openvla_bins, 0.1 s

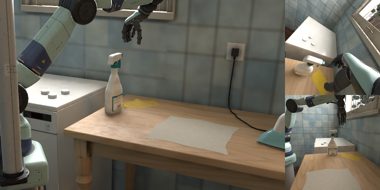R -45 -244 1530, -1 95 30, -73 -21 65, 65, tips 15 7 125, 21 87 125, 4 87 125, -12 88 122, -28 90 109. Camera 489, 4 -97 -26

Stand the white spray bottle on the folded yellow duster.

116 129 124 126 117 126 172 128 128 128 128 128 128 128 128 128 128 128 128 128 128 128
